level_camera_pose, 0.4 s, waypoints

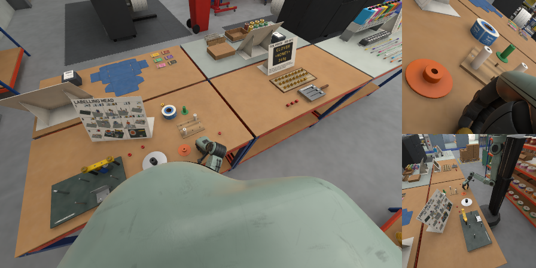R 5 837 363, -1 100 0, -47 0 88, 23, tips 20 35 149, 31 77 150, 8 77 149, -13 49 75. Base. Head -26 59. Camera 859, 0 86 51, 100 0 0
R501709341499600500453500588023t500500500i500500500m500500500r500500500 B500500500 E500500

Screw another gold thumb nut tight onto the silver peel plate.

R501703341499600500453499588008t501508499i500496498m500497499r500501496
